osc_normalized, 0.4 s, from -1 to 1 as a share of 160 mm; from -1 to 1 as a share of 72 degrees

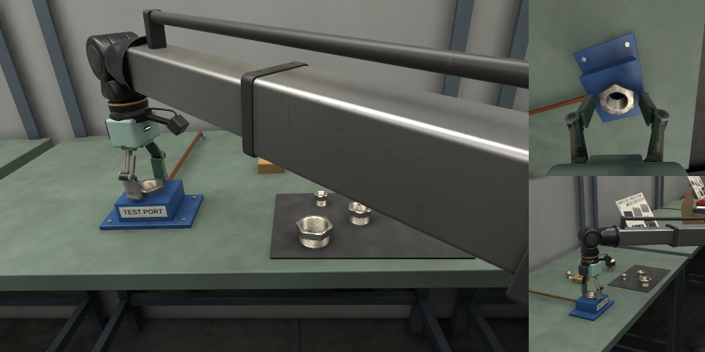R 716 -586 65, -1 0 -100, 26 97 0, 70. Base. Camera 443 -16 354, 8 -89 -44, -100 -6 -6

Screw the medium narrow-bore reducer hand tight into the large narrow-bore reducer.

[-0.197, -0.215, 0.213, 0.000, 0.000, 0.153, -0.19, 0.000, 0.000, 0.000]
